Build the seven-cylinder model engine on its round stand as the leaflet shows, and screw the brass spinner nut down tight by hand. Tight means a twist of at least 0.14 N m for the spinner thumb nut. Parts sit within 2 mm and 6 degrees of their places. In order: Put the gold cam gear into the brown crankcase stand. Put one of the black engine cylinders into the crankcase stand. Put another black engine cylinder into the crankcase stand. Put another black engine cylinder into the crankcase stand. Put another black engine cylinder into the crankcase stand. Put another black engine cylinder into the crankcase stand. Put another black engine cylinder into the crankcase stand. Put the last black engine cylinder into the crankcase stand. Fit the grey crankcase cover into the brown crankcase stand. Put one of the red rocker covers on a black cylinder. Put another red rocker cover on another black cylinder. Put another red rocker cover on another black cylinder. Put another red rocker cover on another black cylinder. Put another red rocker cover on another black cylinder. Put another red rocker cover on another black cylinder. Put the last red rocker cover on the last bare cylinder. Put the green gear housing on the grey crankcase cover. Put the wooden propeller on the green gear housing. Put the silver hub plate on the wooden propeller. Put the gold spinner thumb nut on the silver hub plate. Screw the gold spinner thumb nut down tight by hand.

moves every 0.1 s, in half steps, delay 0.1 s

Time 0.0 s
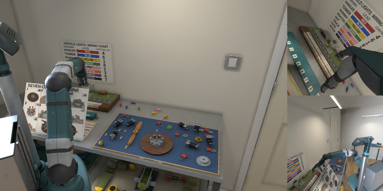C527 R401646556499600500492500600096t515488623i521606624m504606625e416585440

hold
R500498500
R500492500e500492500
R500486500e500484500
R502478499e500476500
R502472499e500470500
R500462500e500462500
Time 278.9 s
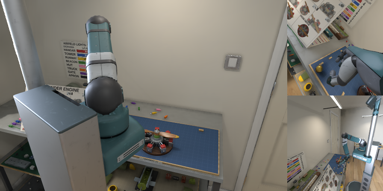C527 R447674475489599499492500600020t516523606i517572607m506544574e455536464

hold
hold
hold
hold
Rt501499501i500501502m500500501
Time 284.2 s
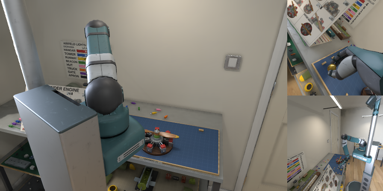C527 R449677475489599500494499600020t515529624i524563626m507563626e456539466

R602474502499532498500
R605474502499534498500
R605474502500534500500
R606474504500534500500
R608476502499532498500
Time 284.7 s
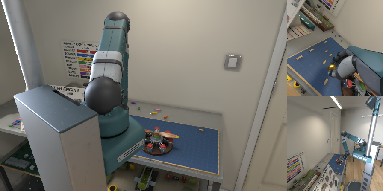C527 R471670475489599502519500598020t515529624i524563626m507563626e477531464

R609476501499532498500
R609474501502532499500
R607476501502530499500
R605478502499528498500t503513497
R595482502499524498500
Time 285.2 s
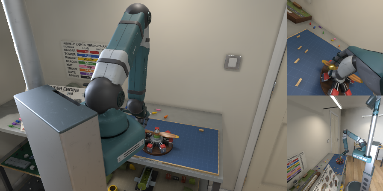C527 R499663476490599505548500588020t515529624i524563626m507563626e497524455

R582486500500520500500
R560494497500516500500
R538500500
R520502499500504500500
hold
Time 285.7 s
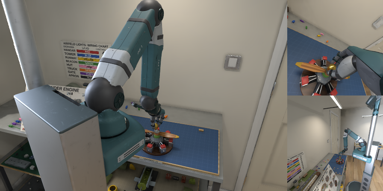C527 R516661476491599506562501579020t516528625i524564626m507563626e506521448

R504500499502500499500
hold
hold
hold
R500506497498502501500
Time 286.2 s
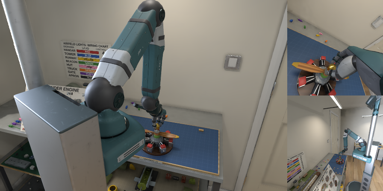C527 R518661476492599507562500578020t516528625i524564626m507563626e507521448

R499512496500504503500
R499512498
R500508500
R500504500
R502504499
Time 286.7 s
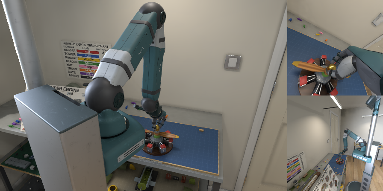C527 R518663476491599507564501577020t516528625i524564626m507563626e508523449

R503502500
R501502502
R500504500
hold
R500502500
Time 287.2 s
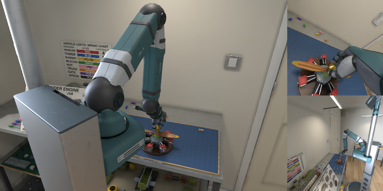C527 R518664476491599507564501577020t516528625i524564626m507563626e508524450

hold
Rt501513497
R500500500
hold
R500502500
R500504500
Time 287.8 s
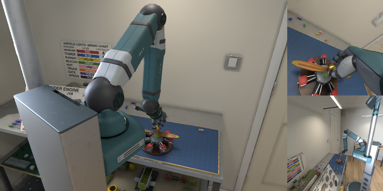C527 R518665476491599507564501577020t516528625i524564626m507563626e508525450

R500504500
R500504500
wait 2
R500502500t500510497i499494498m500497498
R500500500497498500500t500503499i500498499m500499499
R500498503484486500500t500499500i500501500m500501500
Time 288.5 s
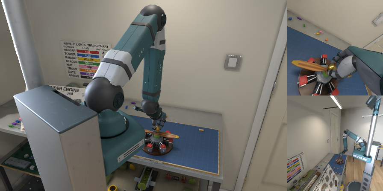C527 R518665476491599507564500577020t516528625i524563626m507562625e509525450

R499496508467470498500t500497500i500503500m500503500
R496496514446446497500t500495500i500505500m500505500
R495494517432424502500t499491499i500511499m500511500
R495494517428412507500t499494500i499508500m500511500
R494494515435408512500t499497500m500506500
